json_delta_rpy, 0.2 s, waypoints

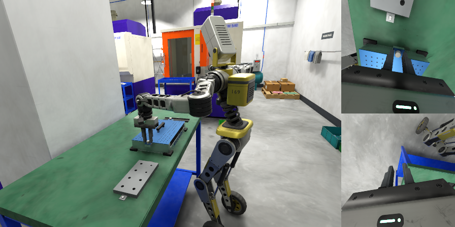R 300 -385 147, 0 0 -100, -68 73 0, 24. L 219 506 79, 0 0 -100, 95 32 0, 23. Base. Camera -376 1051 478, 60 -74 -32, -79 -61 -5

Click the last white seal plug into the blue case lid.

{"right": {"position": {"x": 0.0, "y": 0.0, "z": 0.1}}, "left": {"position": {"x": -1.8, "y": -3.5, "z": 28.6}, "rotation": {"roll": 0.0, "pitch": -0.1, "yaw": 0.0}, "grip": 0.57}}
